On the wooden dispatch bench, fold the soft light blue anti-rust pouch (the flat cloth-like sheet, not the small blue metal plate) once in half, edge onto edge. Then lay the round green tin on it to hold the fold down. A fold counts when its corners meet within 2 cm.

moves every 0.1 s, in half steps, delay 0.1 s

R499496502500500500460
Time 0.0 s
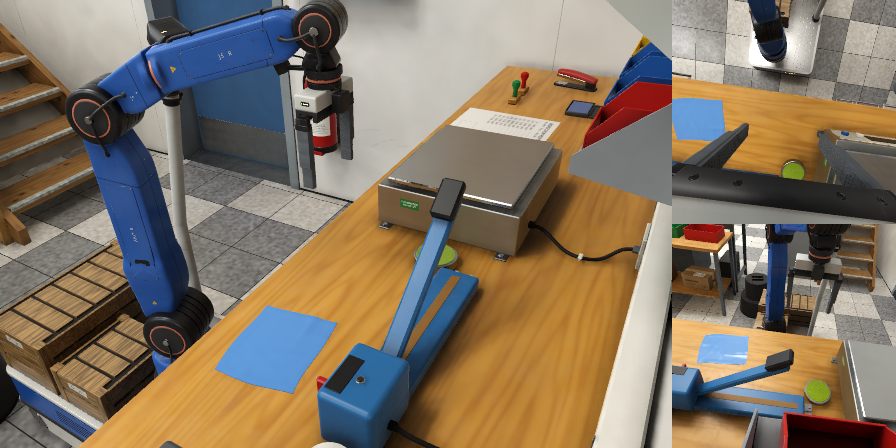C532 R488629500499600500553500585128

R497498495500500500460
R492500486500500500460
R485504465
R474512441500498500460
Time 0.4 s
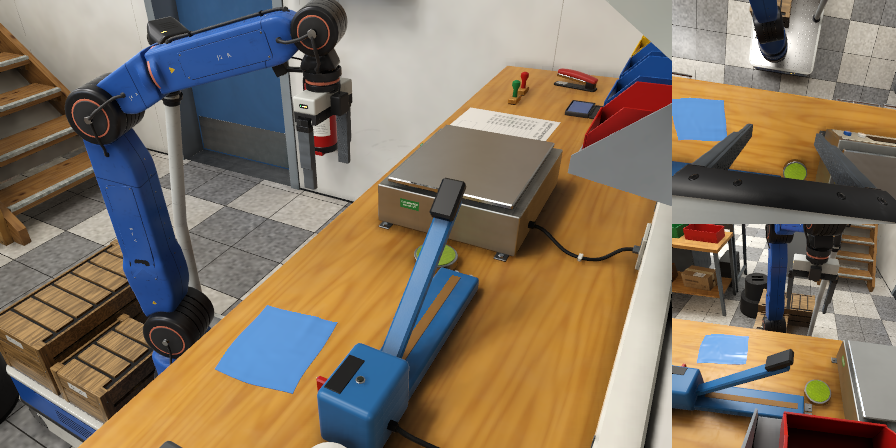C532 R487630498499600501553500585098

R467522422498498501460
R462528411498496501460
R461532405498496499476
R460534403498496501500
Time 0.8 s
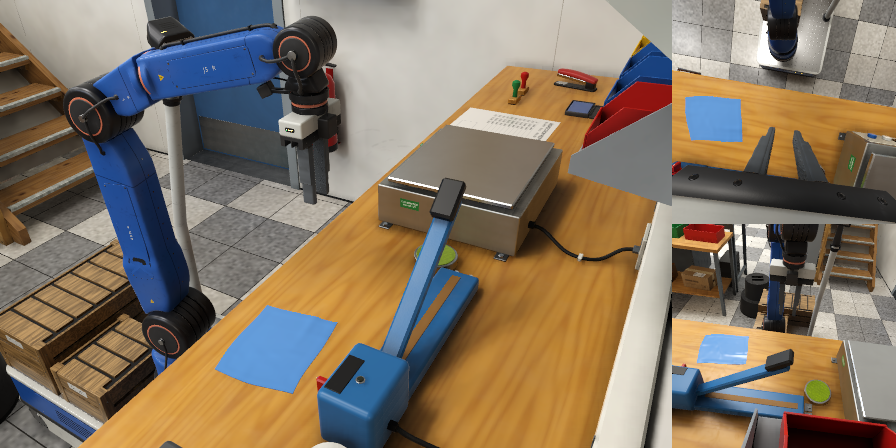C532 R481635482499600501551499586025

R463536404496496501500
R463538404496496501500
R460538403496494501500
R460536403498494501500
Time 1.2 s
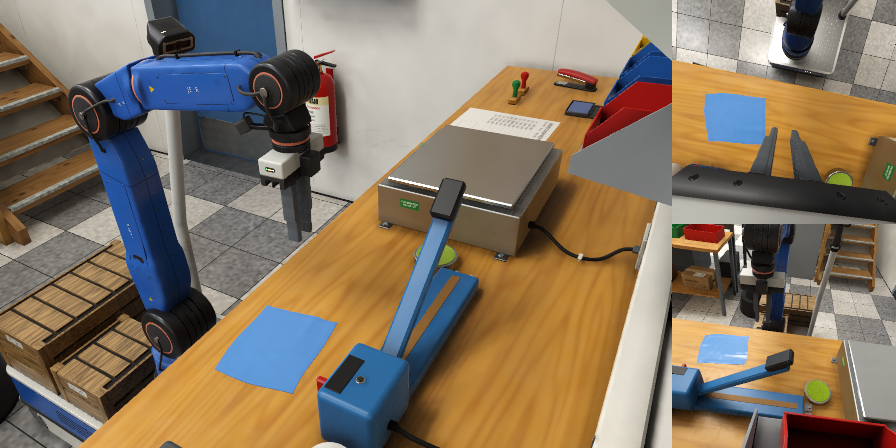C532 R474643462500600501549499587024

R462536402498494501500
R461534405
R460534403496496501500
R460534403496496501500
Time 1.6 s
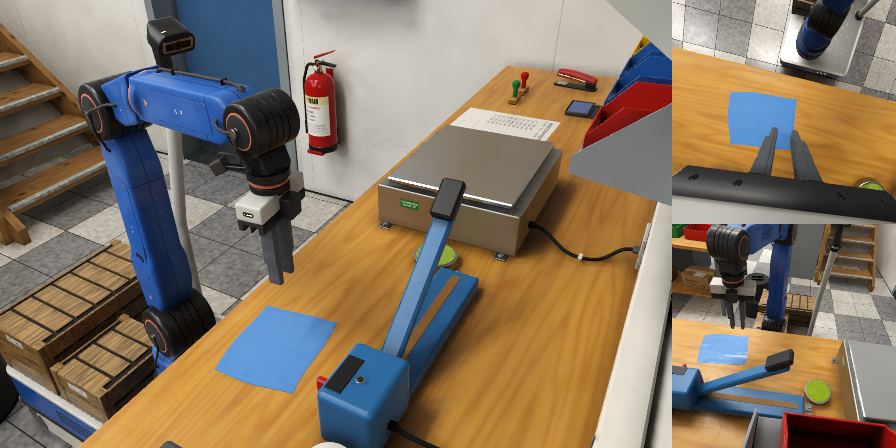C532 R466651442500600502546498589024

R462536402496496501500
R463536404496496501500
R464538410
R467538420498498501500
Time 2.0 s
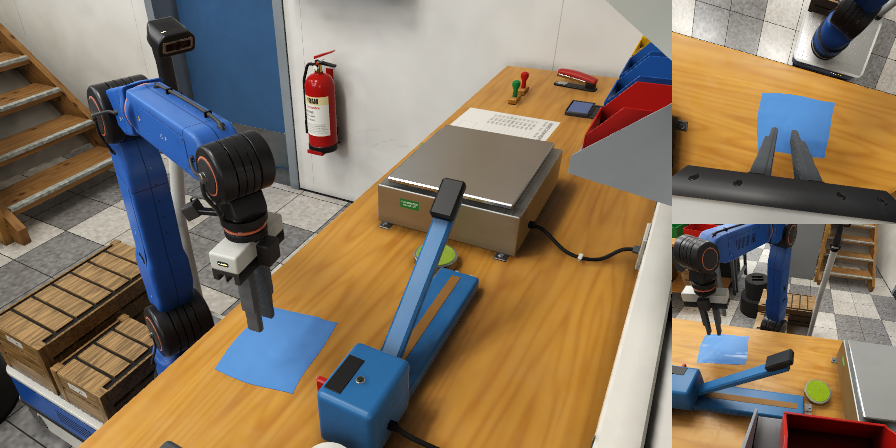C532 R458659422500600501543499590024

R477536442
R485528467
R493516487
hold
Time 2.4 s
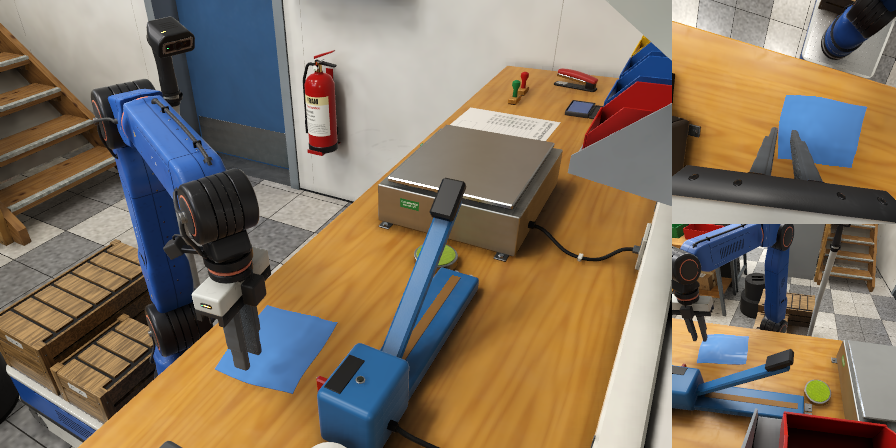C532 R454666411501600501542499591024

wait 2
R501496502
hold
R501494504
R501492504
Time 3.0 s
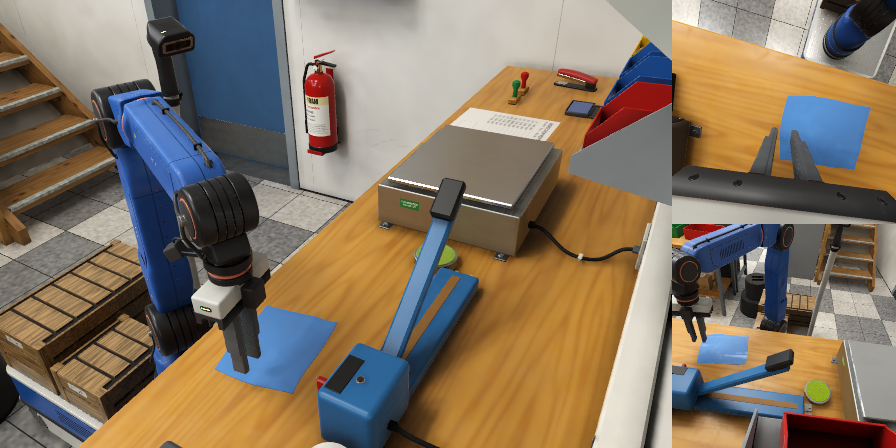C532 R454667411500600500542500591024

hold
hold
hold
R501504504
R501514504
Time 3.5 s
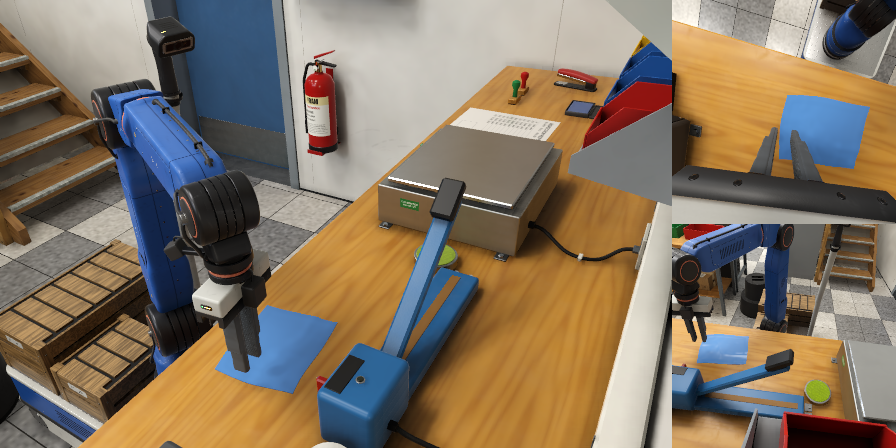C532 R454666411500600500542500591024

R503530503498498501500
R503538503
R501536504
R501526502
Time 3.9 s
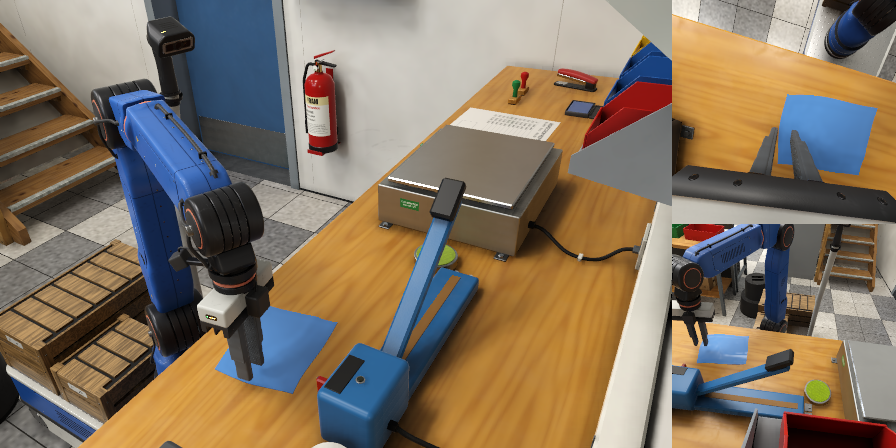C532 R455672411500600500541500591024

R499518502
R501512502
R499506502
hold
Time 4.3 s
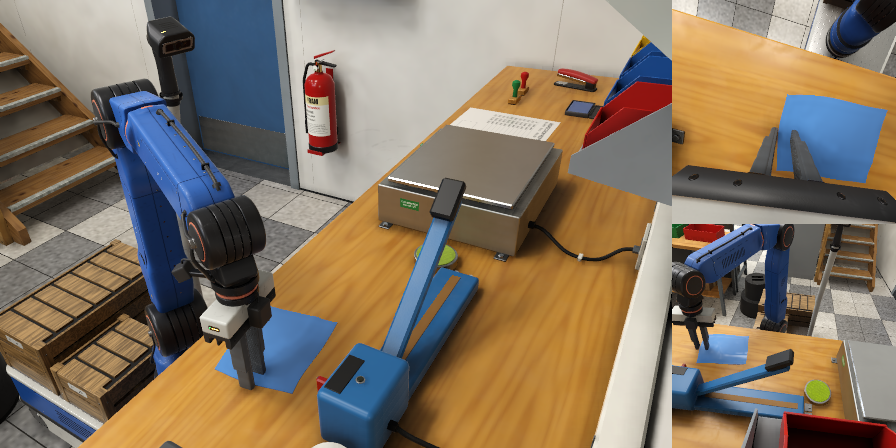C532 R455677411500600500541500591024

hold
R501504502
R501502502498500501497
hold
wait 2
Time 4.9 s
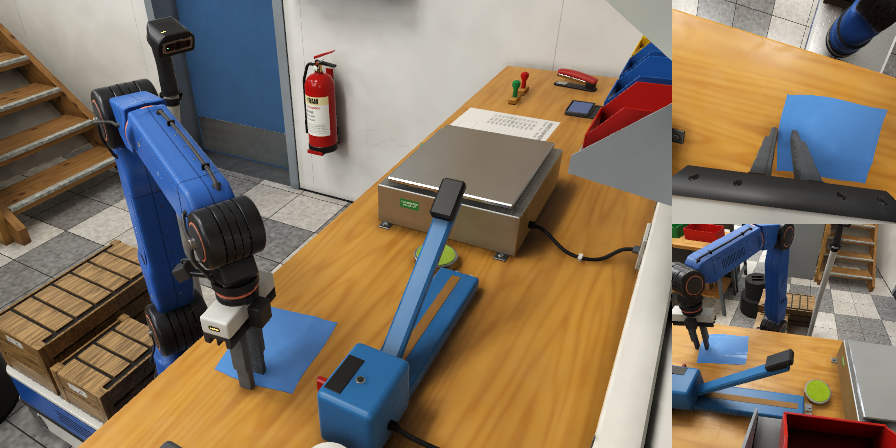C532 R455677411500600500541500591024

hold
R499502502500500500497
hold
R498502501500500500497
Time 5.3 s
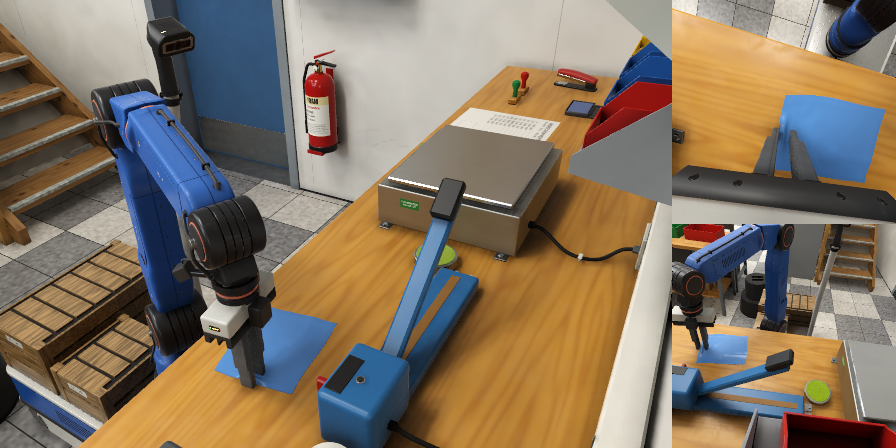C532 R455677411500600500541500591019

hold
R498502501498500501497
hold
R499502502498500501497
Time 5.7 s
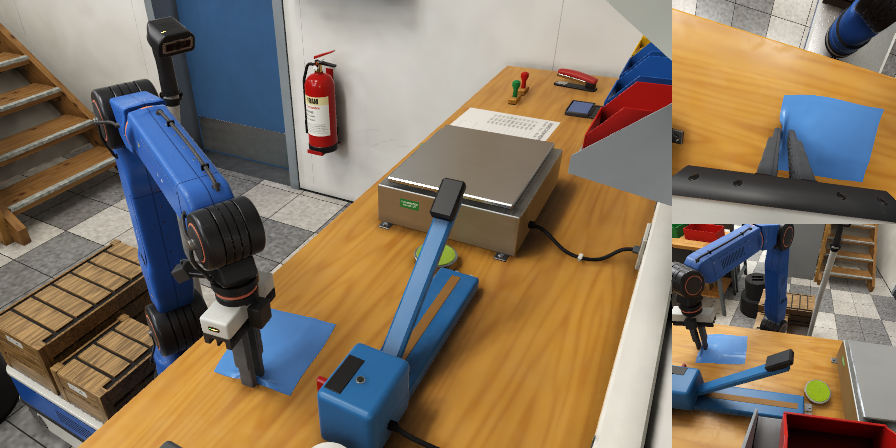C532 R455677411500600500541500591014

hold
R500502500500500500497
hold
R499502502498500501497
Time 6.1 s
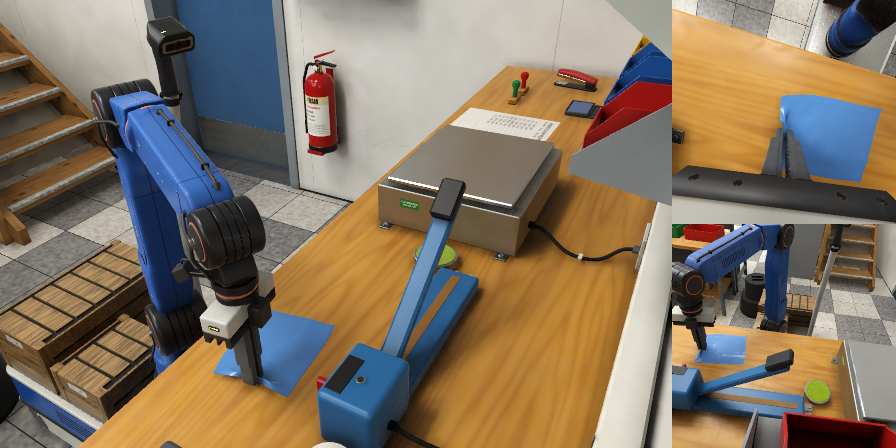C532 R455677411500600500541500591006

R499502502
hold
hold
hold
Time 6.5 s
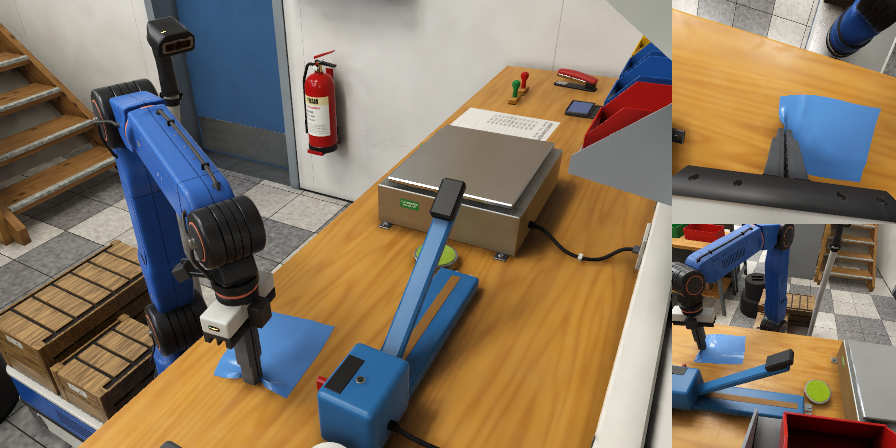C532 R455677411500600499541500591003

R502494506497500503508
R503486510493500504500
R507476519483500506500
R511468528476500510500
R513468536469500514500
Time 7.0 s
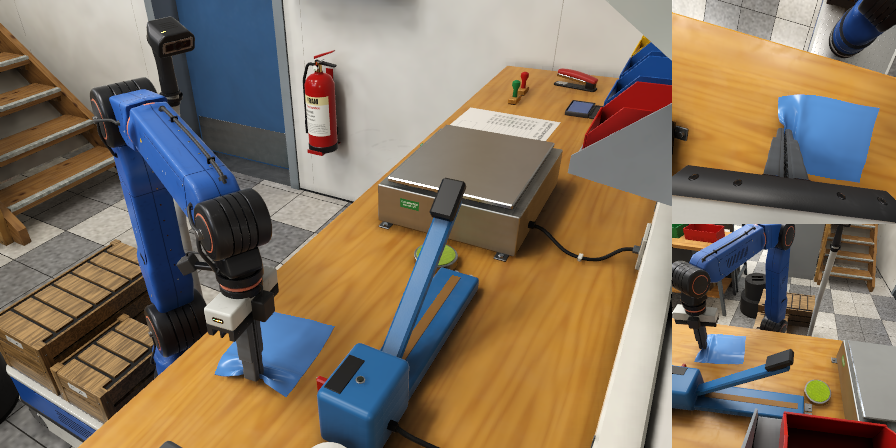C532 R456675413497600494541506591003

R516474537467500517500
R516482537465500515500
R516488537465500515500
R514492538465500515500
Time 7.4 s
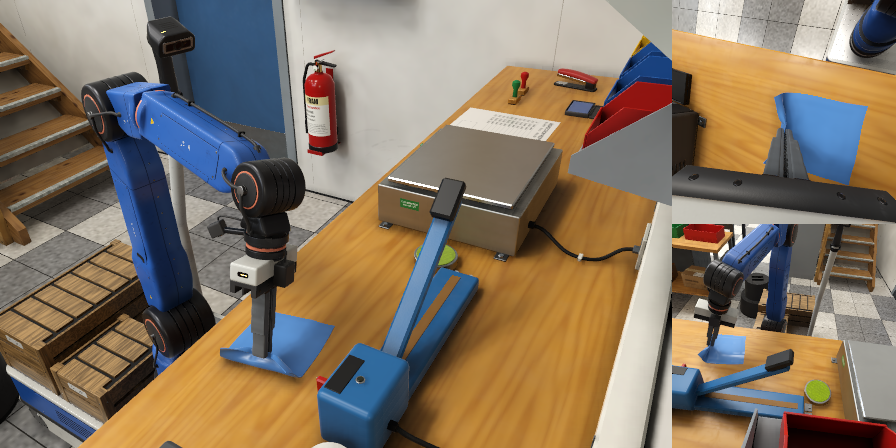C532 R459670419486595471539532586003

R516494537467500515500
R516498537467500515500
R516498539467500515500
R520496546474500513500
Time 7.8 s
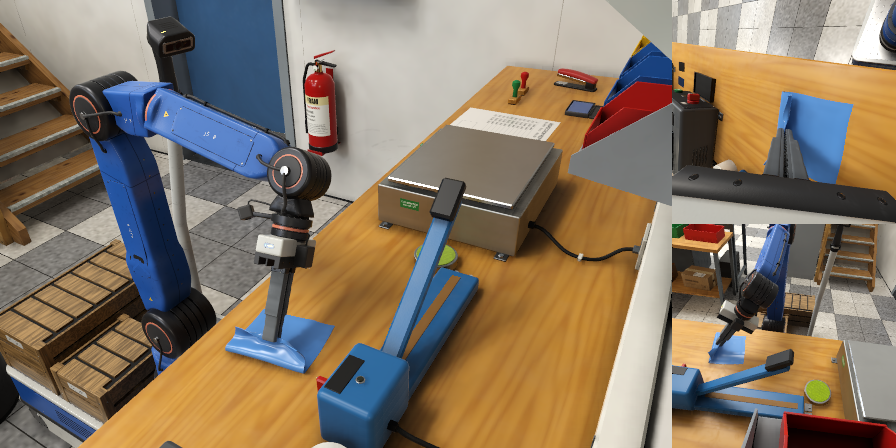C532 R462670427476582449535557575003

R525496556484500508500
R526504559
R523512558
R515514544
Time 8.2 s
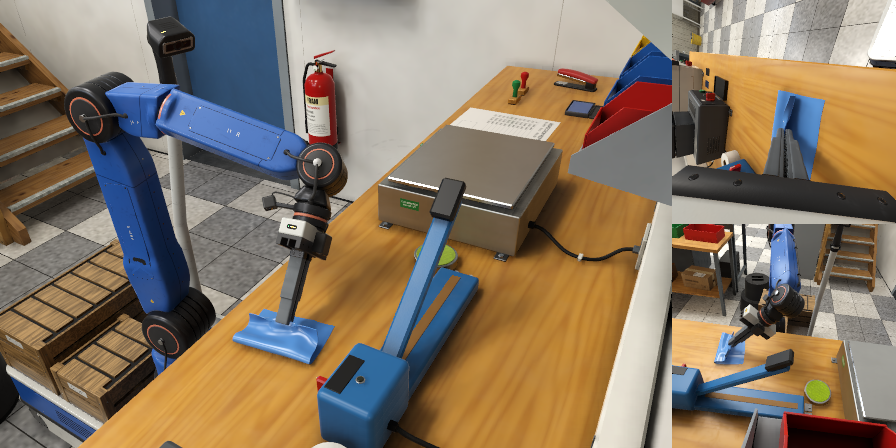C532 R467670437472573437530569566003

R509510527
R504504514
hold
hold
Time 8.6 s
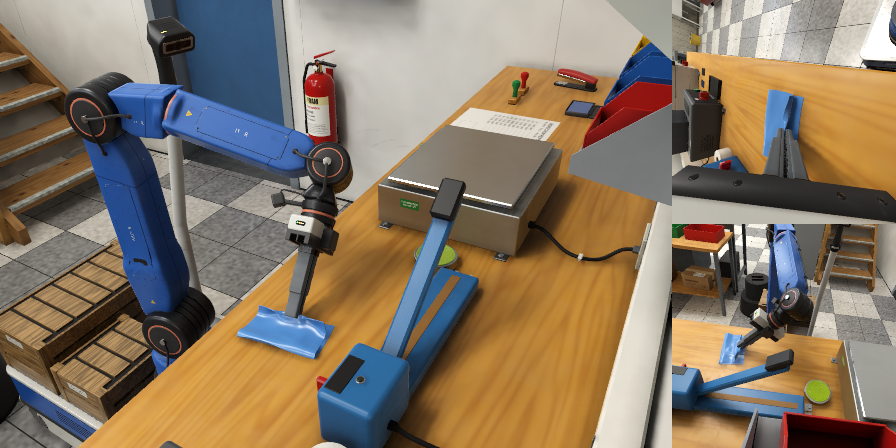C532 R469673443471573438530568566003

hold
hold
hold
R498496501
hold
hold
hold
R499496502500500500511
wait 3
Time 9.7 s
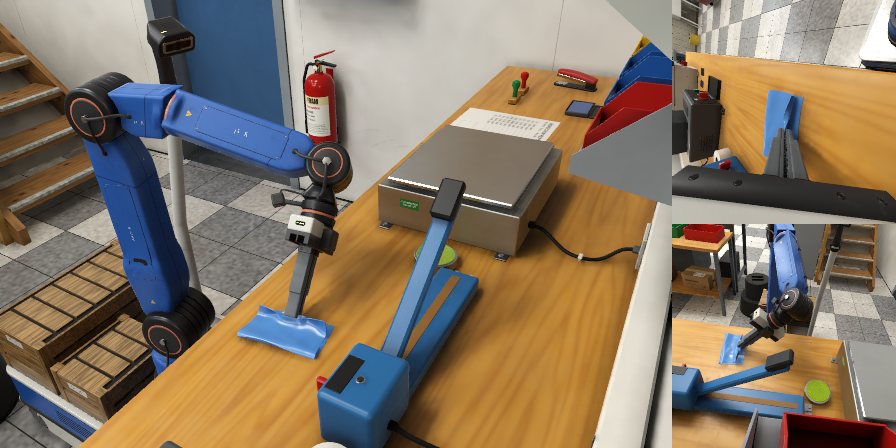C532 R469673443471573438530568567003

hold
hold
R503492505
R509484512
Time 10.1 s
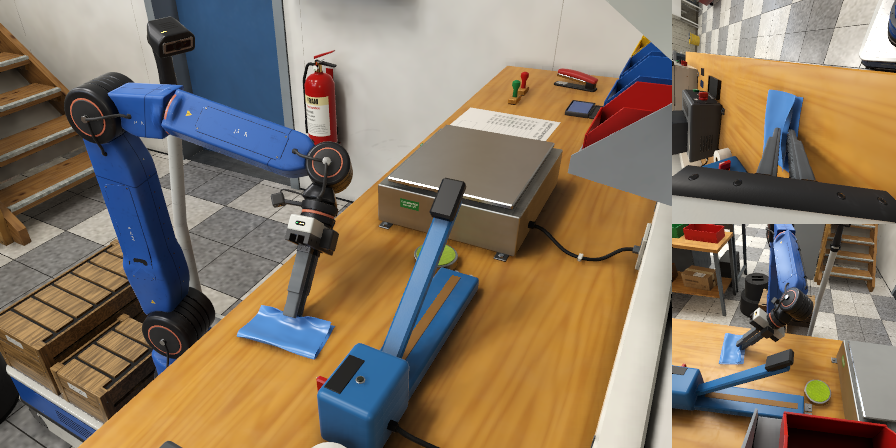C532 R469673443471573438530568567014

R525476525503506495500
R547472539508516490500
R564474549511524485540
R574484553512528482540
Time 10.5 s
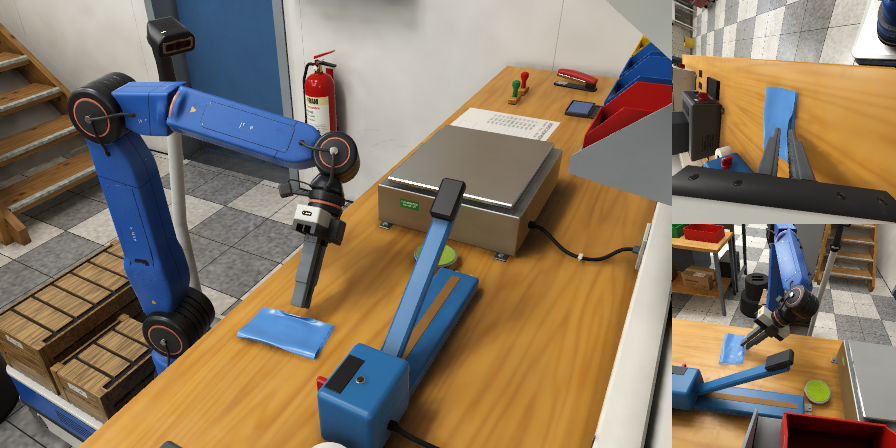C532 R474669448471576441536565567014

R572488556513530480540
R569492552515530479540
R564494549517532479540
R562496548517532479540
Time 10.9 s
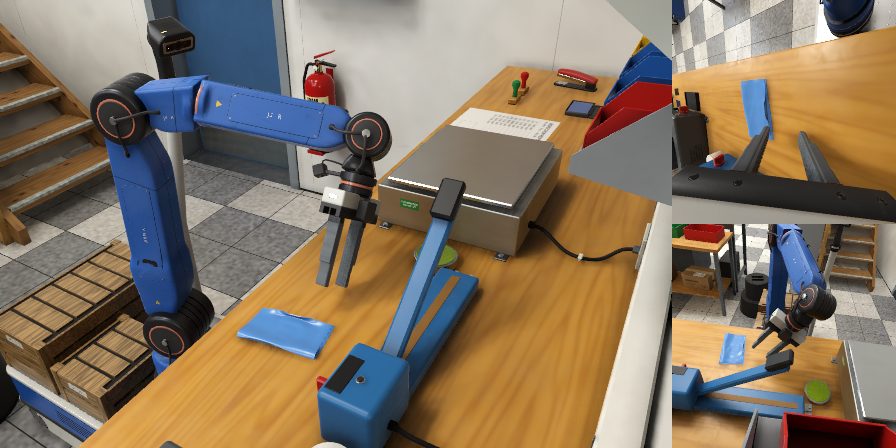C532 R489666459471584455557553562054

R562494546515530478534
R559492545515530478500
R559490545517530479500
R560490542517530479500
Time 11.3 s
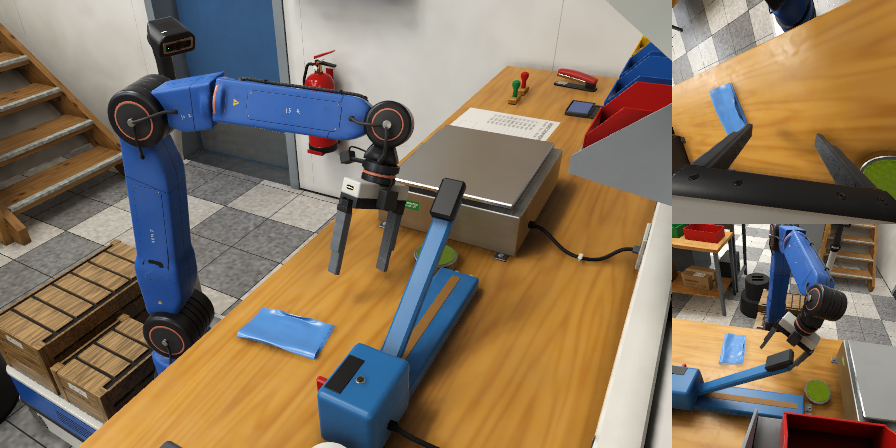C532 R502666468476592470577537552115

R563490544515532479500
R567490543515532479500
R573490543515530479500
R577488542517530477500
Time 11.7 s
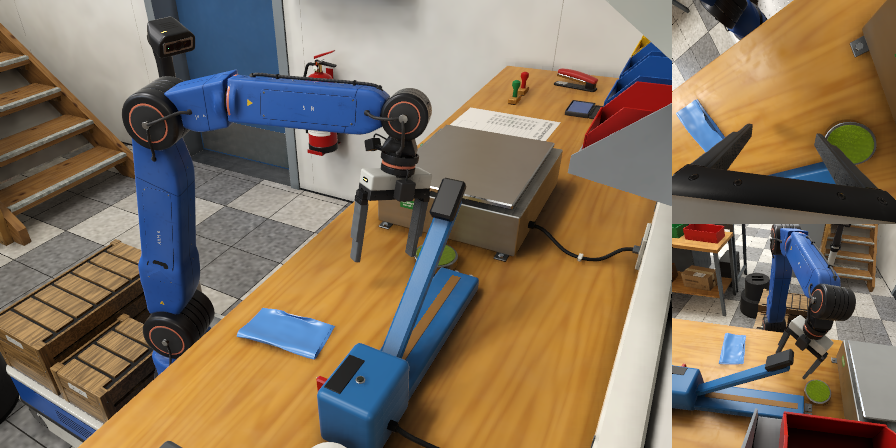C532 R515664477484598485591520537115

R583492542515528478500
R587494540513526480500
R574500532511520487500
R551502520506510492500
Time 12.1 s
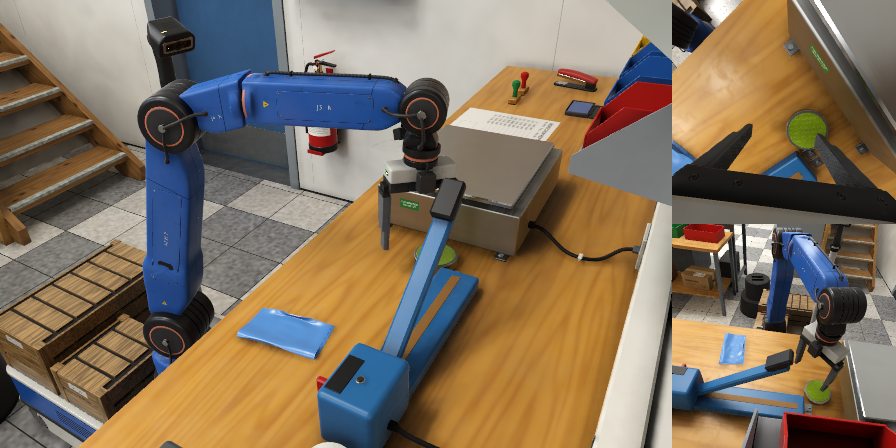C532 R532663485496600497598504519115

R527504509
hold
R502498501
hold
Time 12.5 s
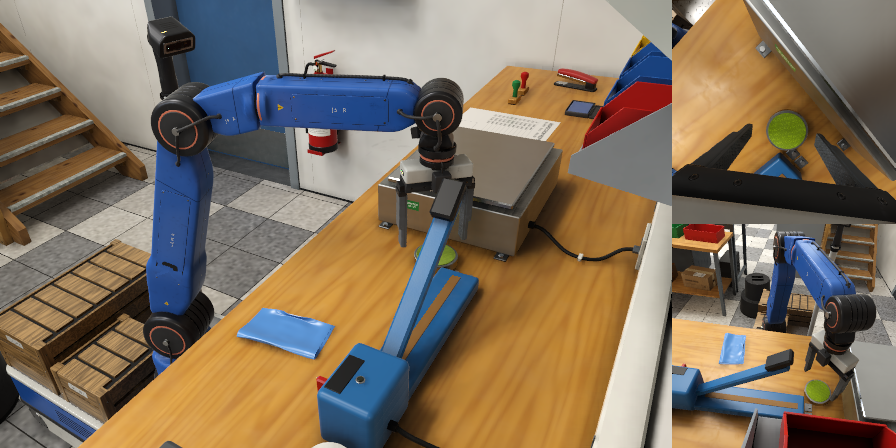C532 R539664488499600500599501514115

hold
R504506501
R511518501499500498500
R511534501
R504540501
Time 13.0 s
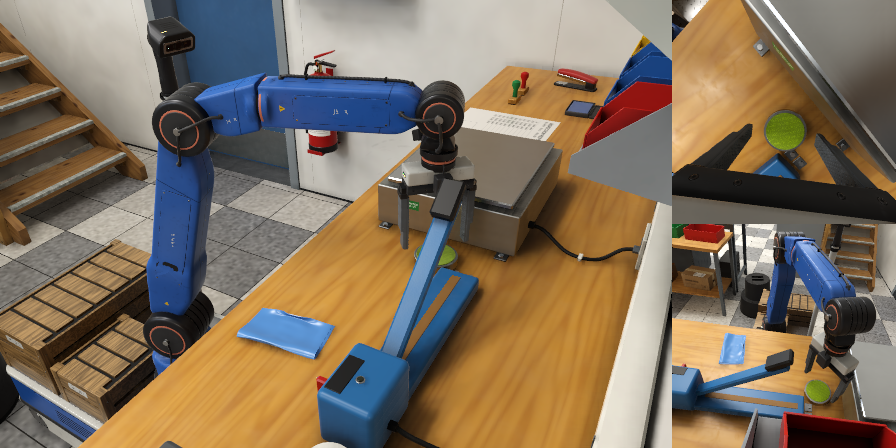C532 R541666488500600500599500514115

R502538499
R500528500
R499514502
hold
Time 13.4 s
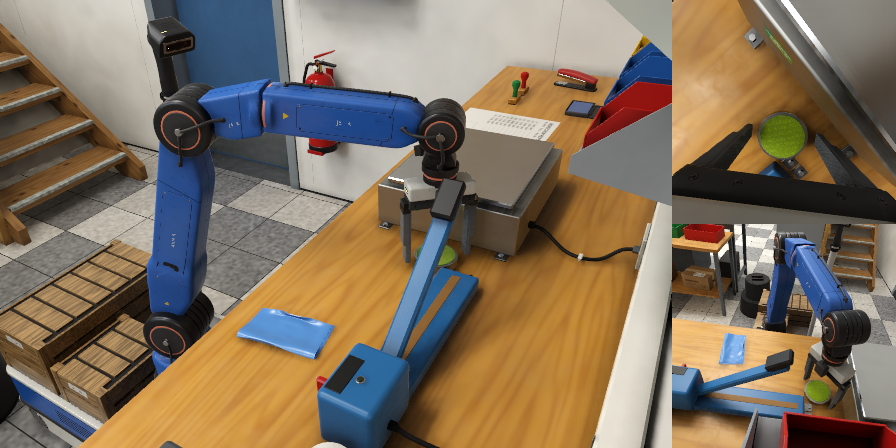C532 R542674488500600500599500514115

hold
R500496500500500500460
R500496500500500500460
R498496501500500500460
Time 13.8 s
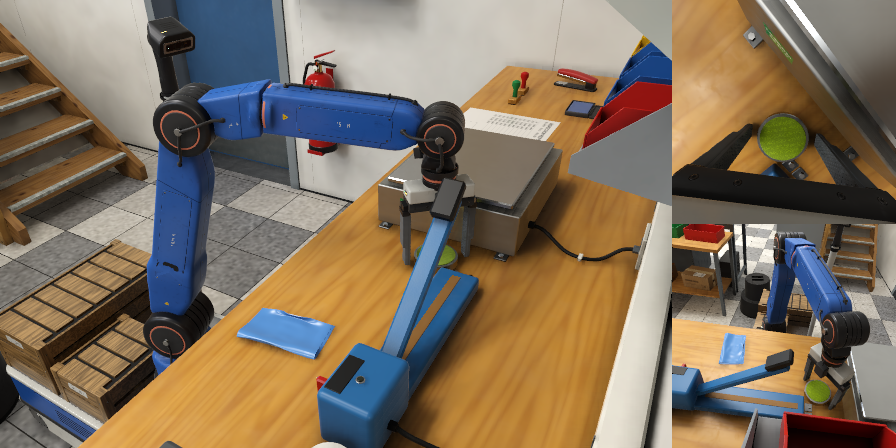C532 R541675488500600500599500514115

R498496501500500500460
R498496501500500500490
R499496502500500500490
R499496502500500500490
hold
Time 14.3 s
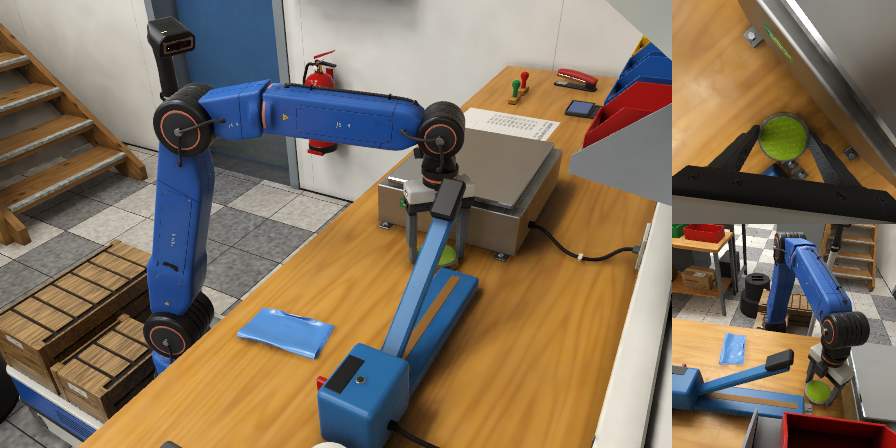C532 R541675488500600500599500514089

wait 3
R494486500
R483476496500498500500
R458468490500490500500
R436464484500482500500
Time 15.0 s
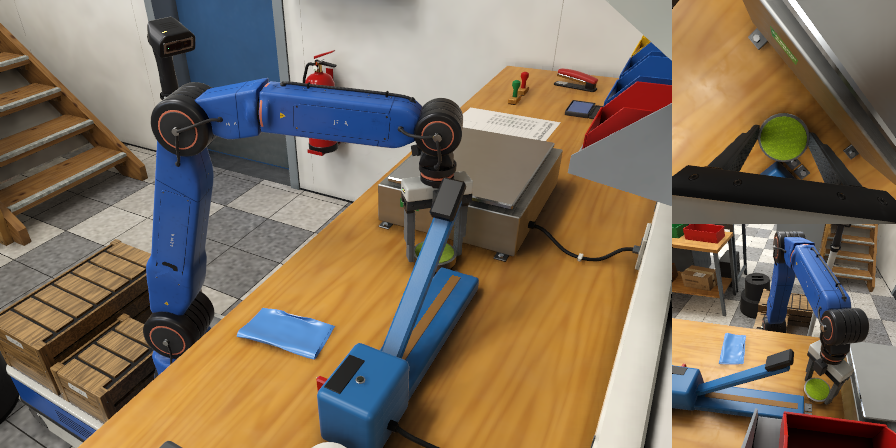C532 R539673487500600500599500516089

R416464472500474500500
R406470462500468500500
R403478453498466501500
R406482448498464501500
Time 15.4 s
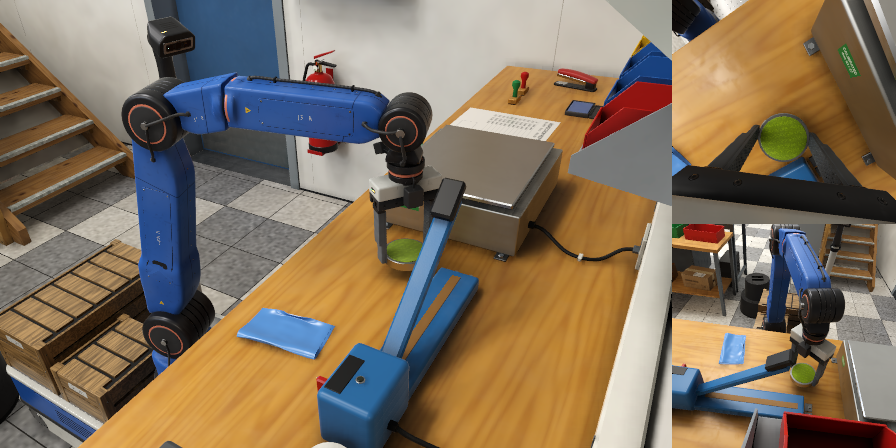C532 R522667481501600501594499535089

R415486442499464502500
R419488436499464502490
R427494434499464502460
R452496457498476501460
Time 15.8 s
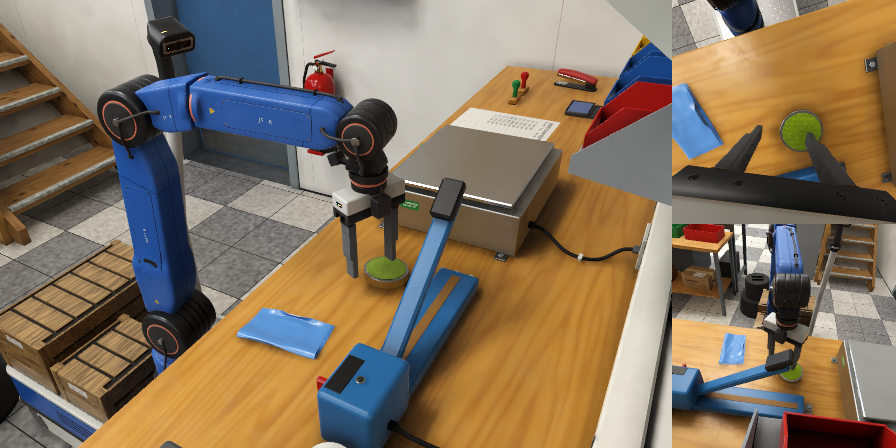C532 R505665468501600501582499558079

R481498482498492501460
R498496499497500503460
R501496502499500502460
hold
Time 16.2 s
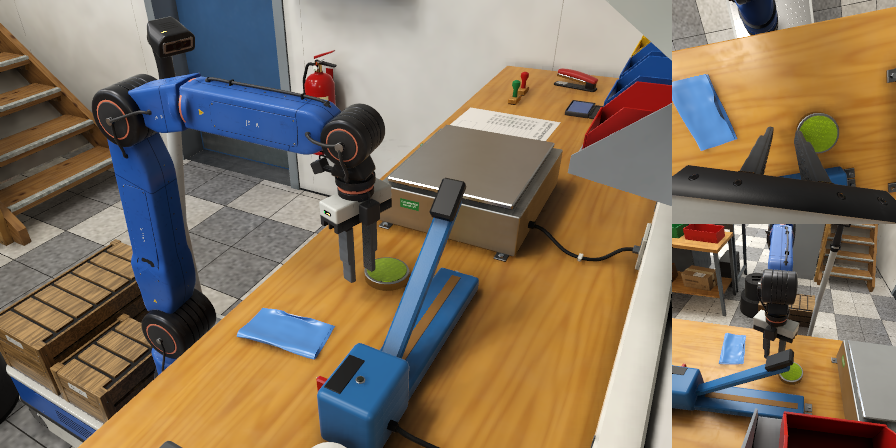C532 R501666464500600500577500563039

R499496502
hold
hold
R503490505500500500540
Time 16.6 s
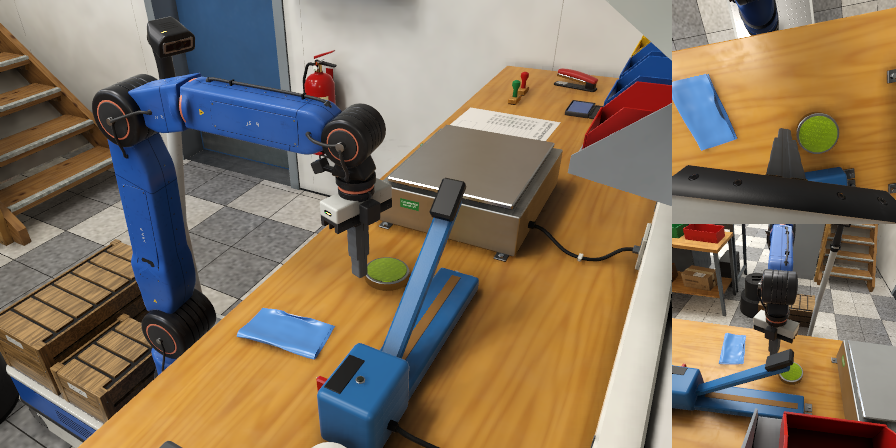C532 R501665464500600500577500563000

R511484512500500500540
R527484526500500500540
R542490541500500500540
R549492547500500500540
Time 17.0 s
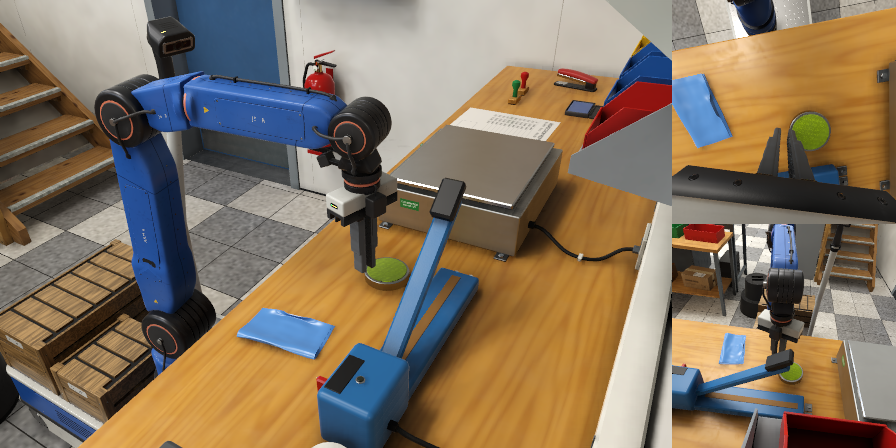C532 R505663467500600500577500563028

R549492547500500500540
R536498534500500500540
R520504520500500500535
R506504509
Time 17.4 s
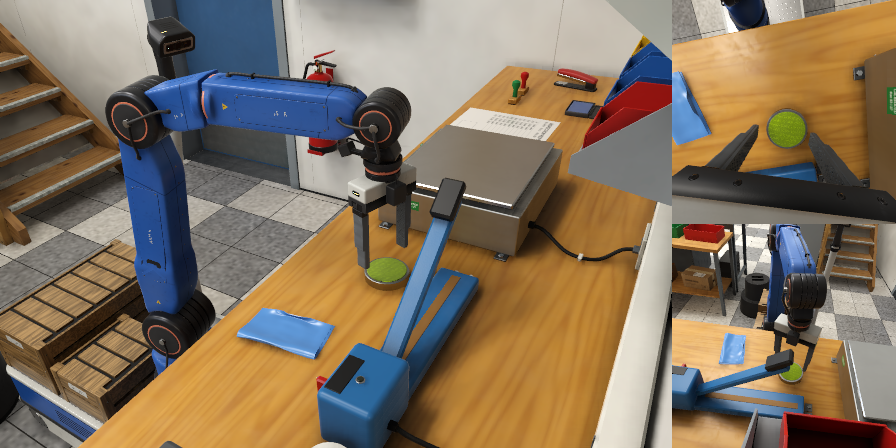C532 R513663475500600500577501563107

hold
hold
hold
R501506502
R501520504499500498500
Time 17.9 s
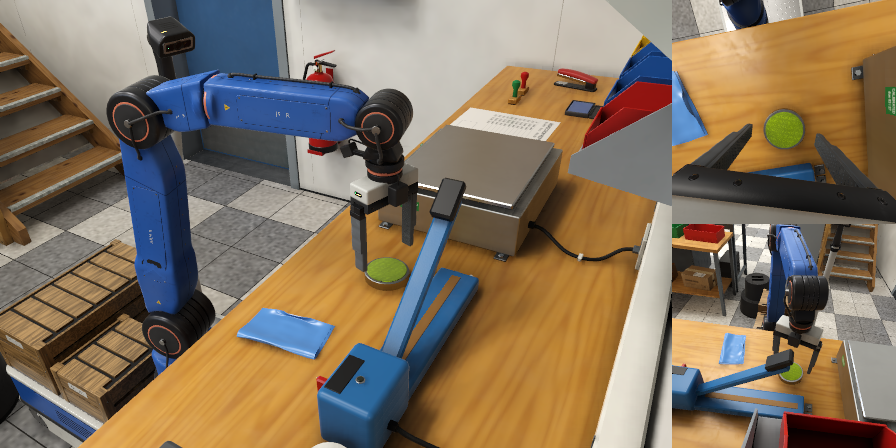C532 R514664476500600500577500563115

R503536505
R502542506
R501540504
R499528502
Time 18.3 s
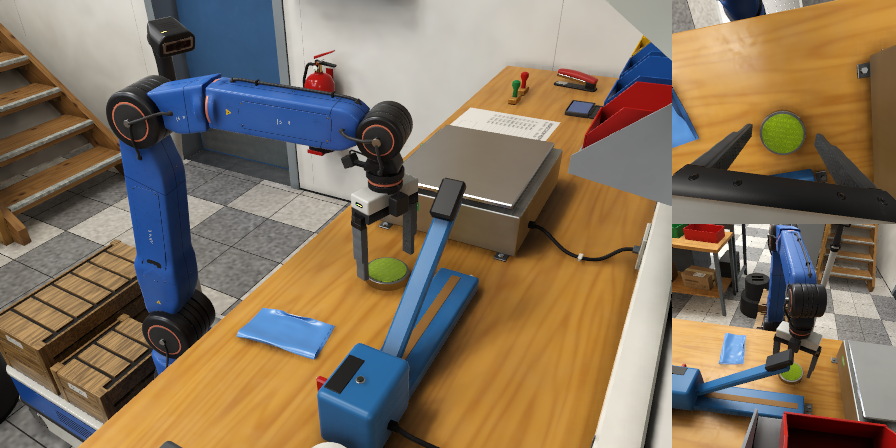C532 R515671476500600500577500563115

R501512502
hold
hold
R499496502500500500460
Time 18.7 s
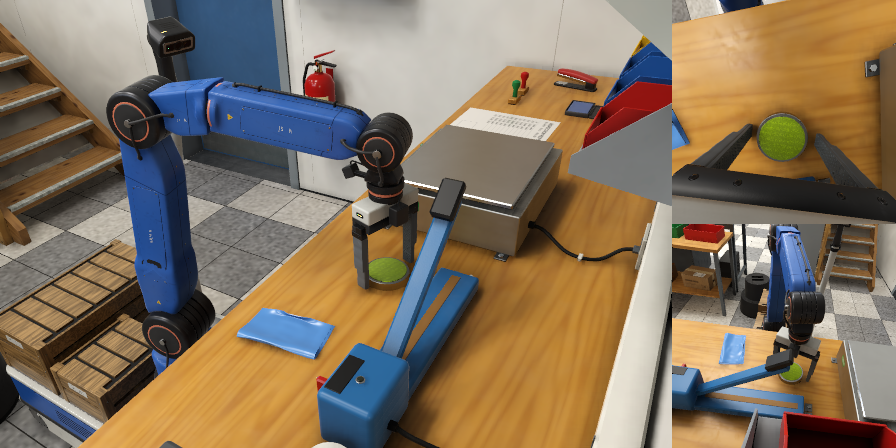C532 R515675477500600500577500563115

R499496502500500500460
R498496501500500500460
hold
R499498502500500500460
R499498502500500500490
